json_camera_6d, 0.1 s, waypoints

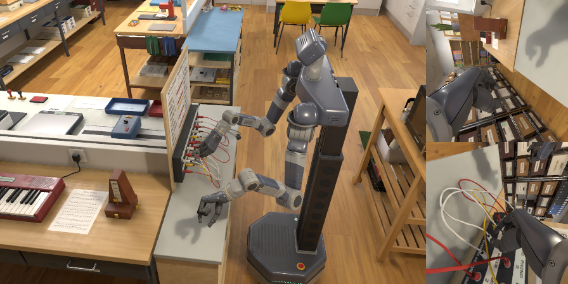R -58 60 1713, -69 51 51, -13 61 -78, 5, tips 15 32 125, 16 61 125, 6 44 74, -10 40 66, -21 39 59. L -30 309 1294, -32 95 -6, 89 28 -37, 13, tips 15 -27 125, 15 -67 125, 6 -43 74, -10 -40 66, -22 -39 59. Base. Camera 1222, -1 -79 -61
{"right": {"position": [-0.058, 0.060, 1.713], "rotation": [0.708, 0.608, 0.360, -0.126, 0.611, -0.782], "gripper": 0.005, "thumb": [0.015, 0.032, 0.125], "index": [0.016, 0.061, 0.125], "middle": [0.006, 0.044, 0.074], "ring": [-0.010, 0.040, 0.066], "little": [-0.021, 0.039, 0.059]}, "left": {"position": [-0.030, 0.309, 1.294], "rotation": [0.328, 0.172, 0.929, 0.889, 0.277, -0.366], "gripper": 0.013, "thumb": [0.015, -0.027, 0.125], "index": [0.015, -0.067, 0.125], "middle": [0.006, -0.043, 0.074], "ring": [-0.010, -0.040, 0.066], "little": [-0.022, -0.039, 0.059]}, "base": [0.000, 0.000, 0.000]}

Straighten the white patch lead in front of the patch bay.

{"right": {"position": [-0.065, 0.064, 1.716], "rotation": [0.705, 0.611, 0.359, -0.126, 0.607, -0.784], "gripper": 0.005, "thumb": [0.015, 0.032, 0.125], "index": [0.015, 0.062, 0.125], "middle": [0.007, 0.044, 0.074], "ring": [-0.010, 0.040, 0.066], "little": [-0.022, 0.039, 0.059]}, "left": {"position": [-0.029, 0.308, 1.294], "rotation": [0.329, 0.178, 0.928, 0.886, 0.282, -0.368], "gripper": 0.013, "thumb": [0.016, -0.028, 0.125], "index": [0.015, -0.066, 0.125], "middle": [0.006, -0.043, 0.073], "ring": [-0.010, -0.040, 0.065], "little": [-0.022, -0.040, 0.059]}, "base": [0.000, 0.000, 0.000]}
